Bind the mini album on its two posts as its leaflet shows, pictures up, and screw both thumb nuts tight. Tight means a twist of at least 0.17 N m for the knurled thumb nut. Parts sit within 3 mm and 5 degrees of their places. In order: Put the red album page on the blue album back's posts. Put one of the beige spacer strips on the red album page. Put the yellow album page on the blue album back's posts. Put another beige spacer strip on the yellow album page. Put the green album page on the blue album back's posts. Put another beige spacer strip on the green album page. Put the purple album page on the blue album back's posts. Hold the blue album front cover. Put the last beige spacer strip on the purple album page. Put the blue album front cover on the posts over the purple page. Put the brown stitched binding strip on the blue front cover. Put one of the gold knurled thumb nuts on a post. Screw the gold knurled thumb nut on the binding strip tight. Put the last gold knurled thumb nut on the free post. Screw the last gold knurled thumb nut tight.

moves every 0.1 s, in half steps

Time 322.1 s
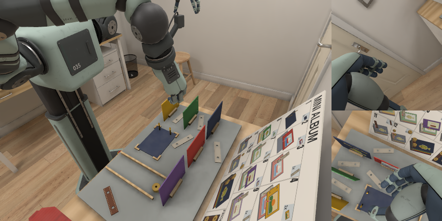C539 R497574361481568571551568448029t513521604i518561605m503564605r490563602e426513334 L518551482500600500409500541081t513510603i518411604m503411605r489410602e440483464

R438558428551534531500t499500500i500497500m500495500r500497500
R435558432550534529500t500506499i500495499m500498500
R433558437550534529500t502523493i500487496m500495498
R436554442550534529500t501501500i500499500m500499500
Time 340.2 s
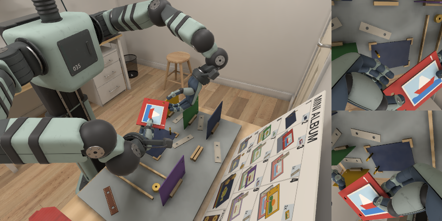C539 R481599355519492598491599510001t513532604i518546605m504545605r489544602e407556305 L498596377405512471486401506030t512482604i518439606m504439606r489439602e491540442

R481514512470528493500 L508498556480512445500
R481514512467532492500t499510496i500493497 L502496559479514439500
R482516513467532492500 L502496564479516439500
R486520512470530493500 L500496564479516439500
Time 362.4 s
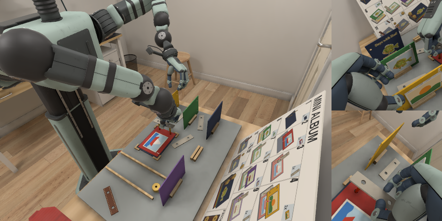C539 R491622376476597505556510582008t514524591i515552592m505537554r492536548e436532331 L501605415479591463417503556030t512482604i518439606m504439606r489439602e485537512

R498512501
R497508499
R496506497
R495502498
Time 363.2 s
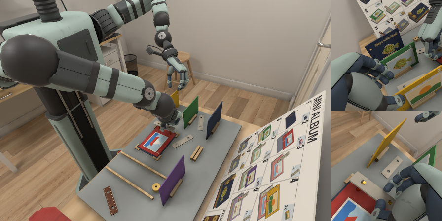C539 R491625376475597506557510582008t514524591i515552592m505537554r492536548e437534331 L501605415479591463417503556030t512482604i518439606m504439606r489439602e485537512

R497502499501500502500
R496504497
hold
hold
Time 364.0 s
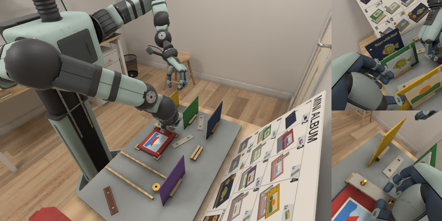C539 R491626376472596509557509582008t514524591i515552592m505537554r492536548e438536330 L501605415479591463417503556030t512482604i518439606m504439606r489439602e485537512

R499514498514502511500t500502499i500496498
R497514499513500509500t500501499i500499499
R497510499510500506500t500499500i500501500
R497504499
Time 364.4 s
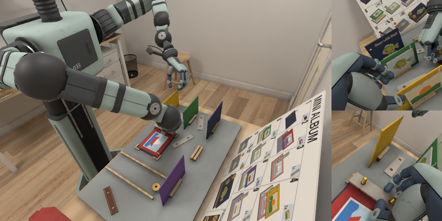C539 R491628376466593517556505582008t514524591i515552592m505538553r492536548e439542330 L501605415479591463417503556030t512482604i518439606m504439606r489439602e485537512

Rt500498500i500501500
Ri500502500
Rt500497500i500504500
Rt499494500i499508500m500500502r500499502
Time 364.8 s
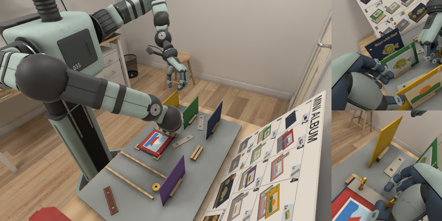C539 R491628376466592518557505582012t514522591i515555592m505538553r492536548e439542330 L501605415479591463417503556030t512482604i518439606m504439606r489439602e485537512

Rt499496500m500497505r500499504
Rt500498500m500500507r500499505
R495500498m500500507r500499504
R493496499501500502500m500500508r500499503
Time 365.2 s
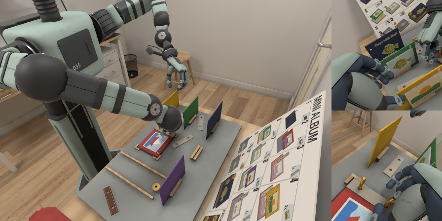C539 R492628376466592518557505582019t514517591i514561592m505536556r492534553e439542330 L501605415479591463417503556030t512482604i518439606m504439606r489439602e485537512

R493488499501502502500m500501511
R493480499501504502500m500502510r500500501
R493472495502512504500m499502508r500500501
R495466485505524506500m499501501
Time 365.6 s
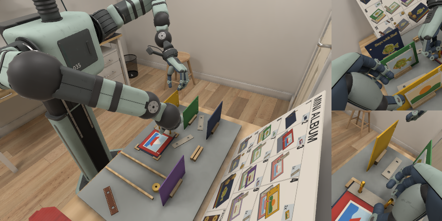C539 R491624376465592520560505580019t514518591i514561592m505537568r492534555e437540328 L501605415479591463417503556030t512482604i518439606m504439606r489439602e485537512

R493464472509540509500m500499496
R489468465512554512500m500499495
R487472460516564514500
R487474455518572518500m500500498e425514439
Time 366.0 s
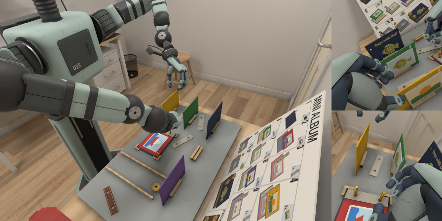C539 R490617370469586540584506554019t514518591i514561592m505537563r492534555e425539317 L501605415479591463417503556030t512482604i518439606m504439606r489439602e485537512

R486474453518572522500e431514449
R485474456518568527500e436508460
R487474455520566532500
R487476455523562538500
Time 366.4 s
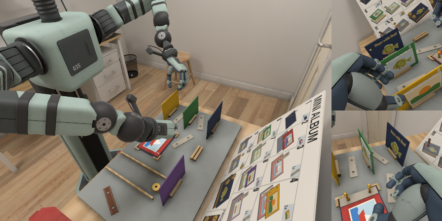C539 R487612361480574565598520507019t514518591i514561592m505537562r492534555e411541308 L501605415479591463417503556030t512482604i518439606m504439606r489439602e485538512

R487478455527560542500
R485476456529558546500
R485476456530552548500
R485476456533548553500
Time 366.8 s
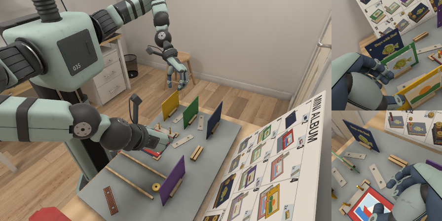C539 R485606352491553584582552476019t514518591i514561592m505537562r492534555e403541305 L501605414479591463417503556030t512482604i518439606m504439606r489439602e485538512

R485478456535542557500
R486480458535536558500
R486478458536530560500
R486480458537526562500
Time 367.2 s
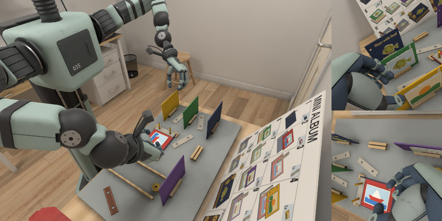C539 R482601343499527596545586476019t514518591i514561592m505537562r492534555e403540306 L501605414479591463417503556030t512482604i518439606m504439606r489439602e485538512

R488482461538522559500
R489484468534518550500
R490486476526514539500
R490488485519510529500
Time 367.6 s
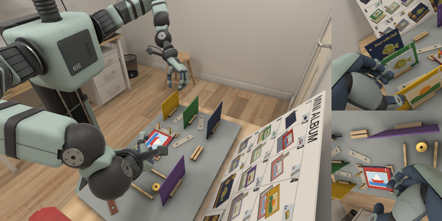C539 R481597335508504600508600496019t514518591i514561592m505537562r492534555e410541308 L501605414479591464417503556030t512482604i518439606m504439606r489439602e485538512

R493492490511506517500
hold
R498498501501500502500
hold
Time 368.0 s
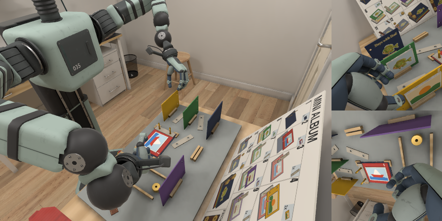C539 R480596334511499599500600501019t514518591i514561592m505537562r492534555e412541309 L501605415479591464417503556030t512482604i518439606m504439606r489439602e485538512

hold
hold
hold
R497500504
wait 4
Rt500497505i499505506m500500507r500500503
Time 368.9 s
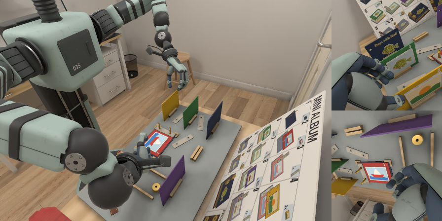C539 R480596334511499599500600501019t514518591i514561592m505537562r492534555e412541309 L501605414479591463417503556030t512482604i518439606m504439606r489439602e485538512

Rt500488512i500515512m499506523r500498516
Rt502478512i502523511m498528538r498515538
Rt500478507i504520505m498548533r497544543
Rt498484501i504510501m500544518r498556528
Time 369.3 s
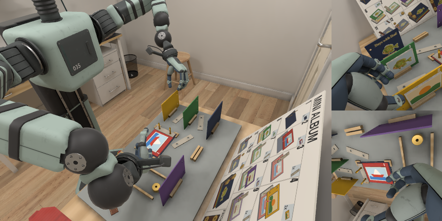C539 R480596334511499599500600501063t515497604i515585605m503562601r490547595e412541309 L501605414479591463417503556030t512482604i518439606m504439606r489439602e485538512

Ri502504499m501525503r500536509
Rm500511500r501517498
Rm500505500r500508498
Rt500499500
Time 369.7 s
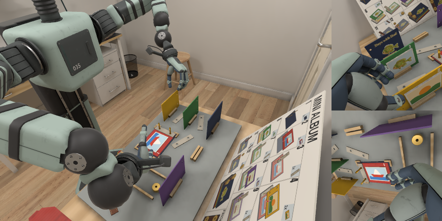C539 R480596334511499599500600501080t512490603i517586605m503589605r490587603e412541309 L501605414479591463417503556030t512482604i518439606m504439606r489439602e485538512

hold
hold
L495510498499500498500t500499500i499502500m500501500
L492522493t500496500i499506500m500505500r500504500
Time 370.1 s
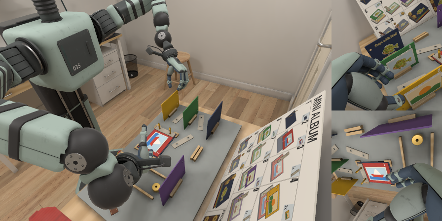C539 R480596334511499599500600501080t513489603i517586605m503590605r489590602e412541309 L501606414479591463417503556030t512482604i518440606m504440606r489439602e485538512

L488538484499502498500t500495500i500507500m500506500r500505500
L487544478t500495500m500506499r500505500
L488534481499500498500t500496500r500504500
L495518489i500503499
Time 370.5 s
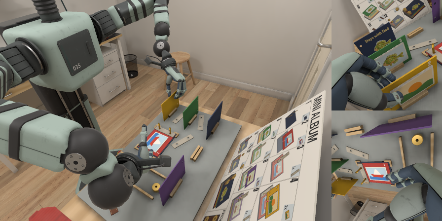C539 R480596334511499599500600501080t513489603i517586605m503590605r489590602e412541309 L499614410480591463417504556017t513476604i518446606m504446605r489445602e489541506

L496506495t501493498i500505498m500502499
Lt500499500i499500500m500500501
Lt500496499i500501500m500501500
Lt499502501i500499501m500500501r500501500
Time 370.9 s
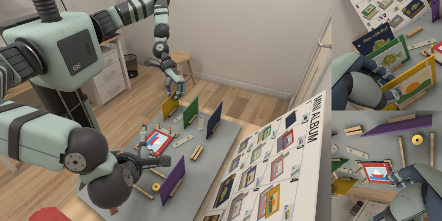C539 R480596334511499599500600501080t513489603i517586605m503590605r489590602e412541309 L498615410480591463417505556012t513472604i518449605m504447605r489446602e489541505

Lt500499501i500503500m500504500r500505500
Lt500498501i500504500m500505500
Lt500496500i500505500m500505500r500505500
Lt500495500i500505500m500505500r500505500
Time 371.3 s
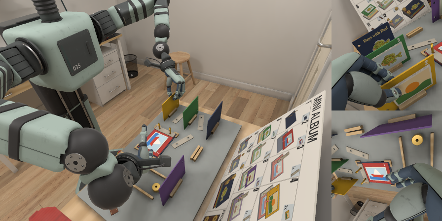C539 R480596334511499599500600501080t513489603i517586605m503590605r489590602e412541309 L498615410480591463417505556005t513470605i518453605m504452605r489452602e489541505

Lt500495500i500505500m500505500r500505500
Lt500498500m500505500r501505500
Lt500493498i500503499m500501499r501505500
Lt501486495i499506497m500502498r501502499
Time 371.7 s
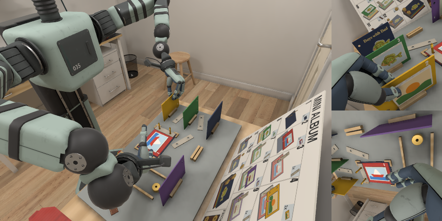C539 R480596334511499599500600501080t513489603i517586605m503590605r489590602e412541309 L498615410480591463417505556002t513470605i518455606m503455606r490456603e489541505

Lt502481492i499508496m500503497r500503499
L498500501
Lt502482493i500510496m500505498
Li500511496r501504498
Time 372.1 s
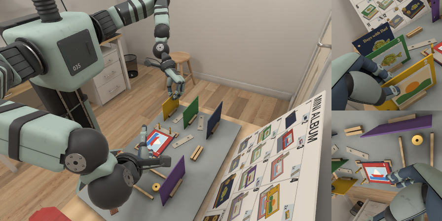C539 R480596334511499599500600501080t513489603i517586605m503590605r489590602e412541309 L499615410480591463417505556000t513468604i518455605m503455605r489456603e489541505

Lr501505498
Lr501504498
Rt500502501i501500500m500498500r500498500
Rt500505501i500497500m500495500r500495500 L498494501
R497498504t500508501i500494500m500492500r500492500 L498488501
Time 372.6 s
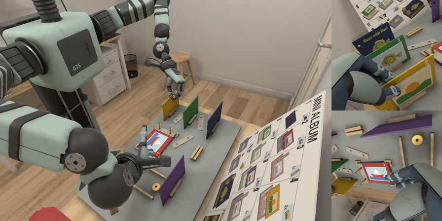C539 R480596334511499599500600501080t513492604i518583606m503587605r489588602e412541309 L499615410480591463417505556000t513468605i519456605m503455605r489456603e489541505

Rt500510501i500493499m500490500r500490500 L498480501
R498498505t500510500i500494499m500489500r500489500 L498474501
R499498507t500511500i500494499m500489500r500489500 L499468498501498506500
R497500508t500511500i500492500m500489500r500489500 L499468494504496513500
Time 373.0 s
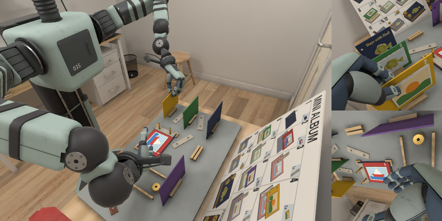C539 R480596335511499599500600501058t513504605i517574606m504574605r489574602e412541309 L498610410478590463417503556000t513468605i519456606m503456605r490457602e488538506

R499500507t500511500i500490500m500489500r500489500 L498472483509494522500
R499500507t500511500i500490500m500490500r500493500 L496478473511494530500
R499498507t500503500i500496500m500495500r500495500 L496482464514490538500
R498498505t500503500i500495500m500497500r500496500 L495484458517488543500
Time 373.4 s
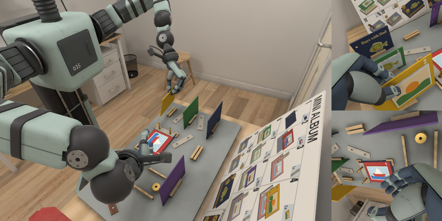C539 R481596336511499599500600501034t513516605i517564606m504562605r489564602e412541308 L498605405462587468416481551000t514468605i519456606m503456605r490457602e490530496

R499498507t500501500i500498500 L494486456516488546500
R499498507t500507499i500495499m500497499 L494490456516490546500
R499498507t500502500i500499500m500499500 L495494458517490548500
R499498507 L495494458517488548500
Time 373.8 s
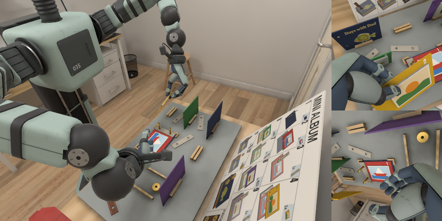C539 R481596337511499599500600501028t513519604i517560605m504560605r489561602e411541308 L496602395436573474424448540000t514468605i519455606m503456605r490457602e493527481

R499500507 L496492460516488546500
R500500509 L496490460516488546500
R498500510 L494490461516488546500t500482493i498511495r500501499
R498498510 L494492461516490546500
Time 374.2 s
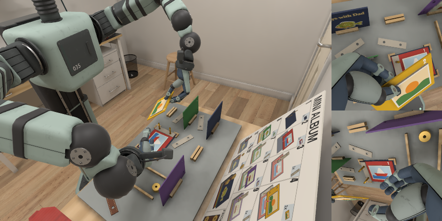C539 R481596339511499599500600501030t513518605i517561606m504561605r489561602e411542308 L495600386418551476444421525000t514468605i519455606m503456605r490457602e494530466

R499498507 L494490461515490548500
R499498507 L492490461517488548500
R500500509 L492490461517488548500
R498500510 L491492464515490544500
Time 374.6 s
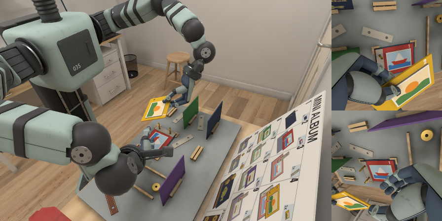C539 R481596340511499599500600501030t513518605i517561606m504561605r489561602e411542308 L493597377407523473473404510000t513468605i519456606m503456605r489457602e493536450

R498498510 L491494469512490539500
R497496508 L490494476510492533500
R497498508497500499500 L490496485507494523500
L492496493505496515500
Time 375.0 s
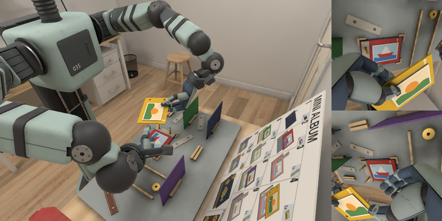C539 R481597341511500599500600500030t513518605i517561606m504561605r489561602e410542308 L492596371405503469496400502000t513468605i519456606m503456605r489457602e490543439

L495498498
hold
hold
Li497512495r500501500
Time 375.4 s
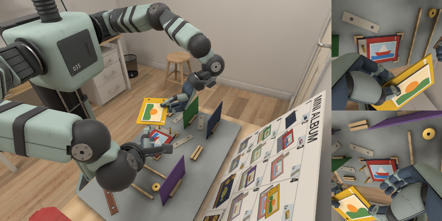C539 R481597341511500599500600500030t513518605i517561606m504561605r489561602e410542308 L491596370405501468499400500000t513468605i519456605m503456605r489457602e490544437

hold
hold
R498498505 L498498505
L497498508
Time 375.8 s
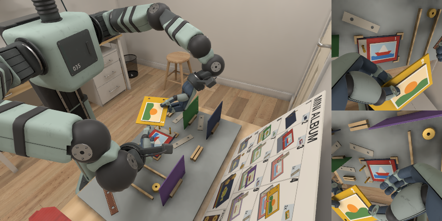C539 R481597341511500599500600500030t513518605i517561606m504561605r489561602e410542308 L491596370405501468499400500000t512468605i516455606m503456605r489457602e490544437

hold
hold
R499498503 L496498502501500502500
hold
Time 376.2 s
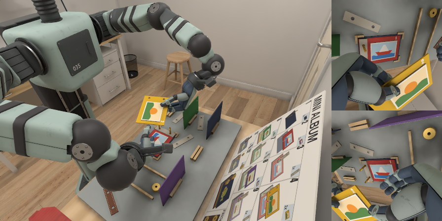C539 R481597341511500599500600500030t513518605i517561606m504561605r489561602e410542308 L491596370405500468499400500000t512468605i516455606m503456605r489457602e490544438

R499500507503502501500t500504500i500496500m500496500r500496500 L497500504
R499502516507504505500t500505500i500494500m500495500r500495500
R497504530512504510500t500503500i500497500m500497500r500495500
R498508546516506514500t500505499i500497499m500498499
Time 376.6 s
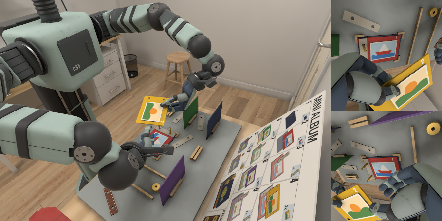C539 R481597344513496599496600505021t513522605i517556606m504556605r489557602e410544307 L491596370405500468500400500000t512468605i516455606m503456605r489457602e490544438

R499506552517506512500t500501500i500499500m500498500
R500500549511504508500t500502500i500498500m500499500
R501496538506502504500t500505499i500496500m500499500
R501496529t499500500i501500500
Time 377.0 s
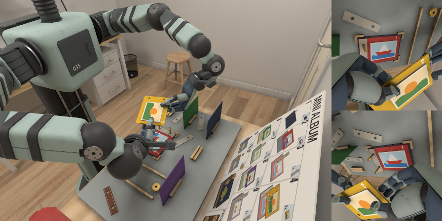C539 R482597353516488598490599514016t513525604i517554605m504555605r490555602e409550306 L491596370405500468500400500000t512468605i516455606m503456605r489457602e490544438

R500496518t500499500
Ri500502500
hold
Rt500501500i500498500m500499500r500498500
Rt500504500i500495500m500496500r500495500
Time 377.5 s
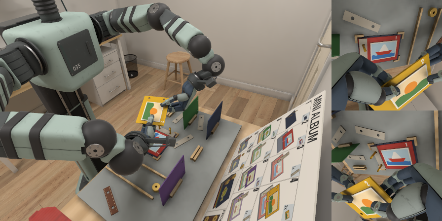C539 R482597355516488598490599514017t513525604i518554605m504555605r490555602e409550306 L491596370405500468500400500000t512468605i516455606m503456605r489457602e490544438

Rm500496500r500495500
Rt500504500i500495500m500495500r500495500
Rt500504500i500495500m500495500r500495500
Rt500504500i500495500m500495500r500495500
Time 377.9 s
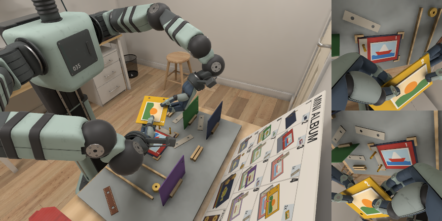C539 R482597355516488598490599514007t513529604i518548606m504549605r489548602e409550306 L491596370405500468500400500000t512468605i516455606m503456605r489457602e490544438

Rt500504500i500494500m500495500r500495500
Rt500499500i500495500m500495500r500495500
Rt500502499i500498499m500500499r500499500
Rt501508498i500497498m500500499r500498499
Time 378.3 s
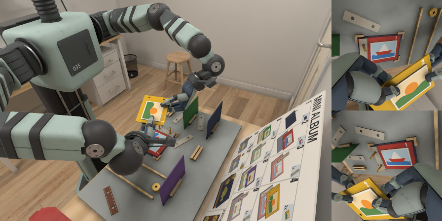C539 R482597355516488598490599514003t513529605i518544606m504544605r489544603e409550306 L491596370405500468500400500000t512468604i516455606m503456605r489457602e490544438

Rt501513496i499496498m500499499
Rt501514495i499496497m500498499 Lt501482493m501503499
hold
Rt501512496i500494497 Lt500487495i501510496m501502499r500500501
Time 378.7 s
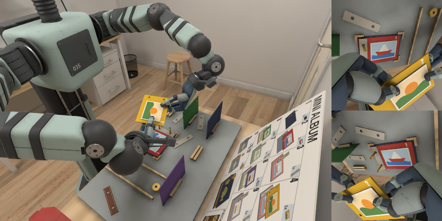C539 R482597355516488598490599514001t513531604i517545606m504545605r489544602e409550306 L491596370405500468500400500000t512467604i515454606m503455605r489457602e490544438

Lt500496499i501504499m500501500r500499500
Lt500501500i500501500m499500500
Lt500501500i499500500
Lt500501500i499500499m500499499r500499500
